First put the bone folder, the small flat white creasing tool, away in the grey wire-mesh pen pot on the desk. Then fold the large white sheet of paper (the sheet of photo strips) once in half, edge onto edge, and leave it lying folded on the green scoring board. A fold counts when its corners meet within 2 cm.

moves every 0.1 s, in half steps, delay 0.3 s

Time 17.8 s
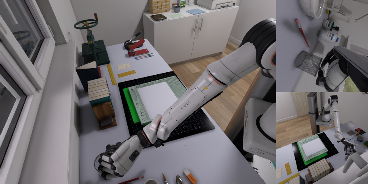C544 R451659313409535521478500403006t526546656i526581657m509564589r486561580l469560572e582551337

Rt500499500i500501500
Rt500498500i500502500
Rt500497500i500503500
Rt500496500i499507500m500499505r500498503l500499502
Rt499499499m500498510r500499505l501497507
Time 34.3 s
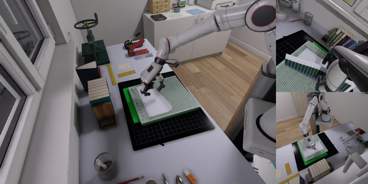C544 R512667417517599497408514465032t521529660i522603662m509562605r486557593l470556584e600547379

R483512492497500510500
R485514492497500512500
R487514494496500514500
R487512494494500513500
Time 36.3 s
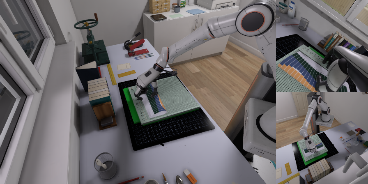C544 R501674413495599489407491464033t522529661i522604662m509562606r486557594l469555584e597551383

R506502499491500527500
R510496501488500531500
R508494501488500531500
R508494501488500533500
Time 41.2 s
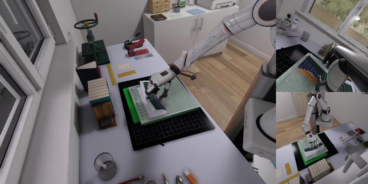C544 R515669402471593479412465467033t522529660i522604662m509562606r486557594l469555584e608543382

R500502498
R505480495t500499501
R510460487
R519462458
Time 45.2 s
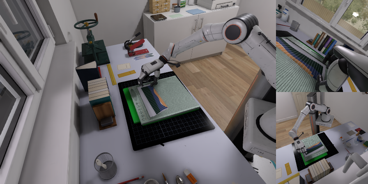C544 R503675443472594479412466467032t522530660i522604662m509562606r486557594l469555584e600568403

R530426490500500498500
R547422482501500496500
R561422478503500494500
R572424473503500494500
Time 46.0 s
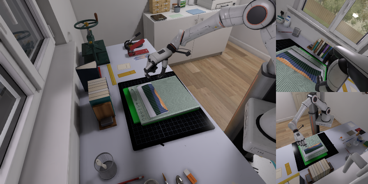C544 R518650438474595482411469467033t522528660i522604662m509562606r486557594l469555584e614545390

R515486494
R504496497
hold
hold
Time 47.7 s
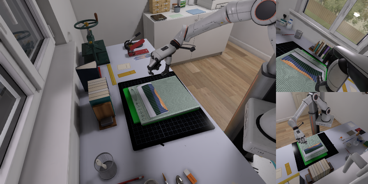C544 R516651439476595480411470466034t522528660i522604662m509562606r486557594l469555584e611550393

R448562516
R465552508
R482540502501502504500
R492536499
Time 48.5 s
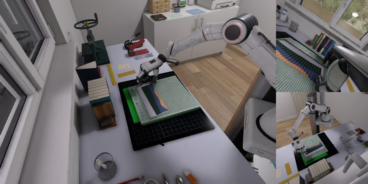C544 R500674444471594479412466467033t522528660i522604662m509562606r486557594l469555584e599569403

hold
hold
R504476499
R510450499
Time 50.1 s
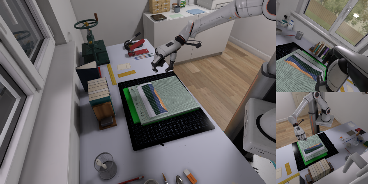C544 R527640437476596483410471466033t522529660i522604662m509562606r486557594l469555584e619541386

hold
hold
hold
hold
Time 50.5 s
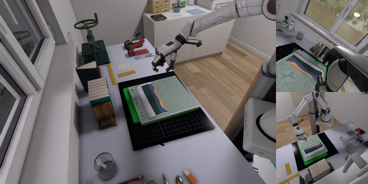C544 R527641437477596482410472466033t522529660i522604662m509562606r486557594l469555584e618541386

hold
hold
hold
hold
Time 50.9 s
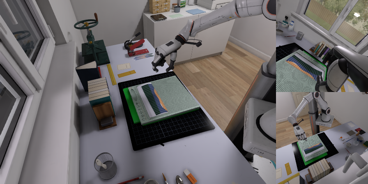C544 R527641437477596482410472466033t522529660i522604662m509562606r486557594l469555584e618541386

hold
hold
hold
hold
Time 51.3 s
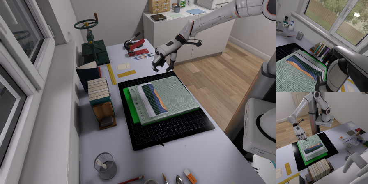C544 R527641437477596482410472466033t522529660i522604662m509562606r486557594l469555584e618541386

done
